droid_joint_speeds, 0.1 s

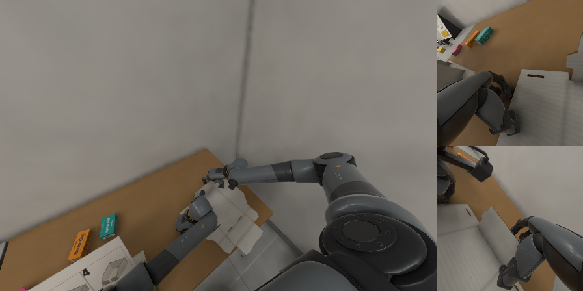R joints 43 62 -78 93 70 -13 -3, 583 -204 75, 11 9 -99, 68 72 14, 39, tips 17 8 116, 27 84 117, 6 43 74, -13 40 67. L joints 30 3 -69 69 12 -98 140, 454 -26 1, -6 -16 -98, -33 -93 17, 16, tips 18 -24 107, 26 -68 107, 6 -44 74, -13 -40 65. Torso joints 844. Base. Camera 124 -34 759, 70 -31 -64, -41 -91 0

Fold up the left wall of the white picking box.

[0.04, -0.01, -0.03, -0.03, 0.09, 0.01, -0.07, 0.59, 0.000, 0.000, 0.000, 0.000, 0.000, 0.000, 0.000, 0.000, 0.000, 0.000, 0.000, 0.000, 0.10, -0.17, 0.00, -0.28, 0.04, 0.08, 0.00, 0.80, 0.001, 0.022, 0.006, -0.001, -0.013, 0.012, 0.000, 0.000, 0.000, 0.000, 0.000, 0.000, -0.001, 0.000, 0.000, 0.00]
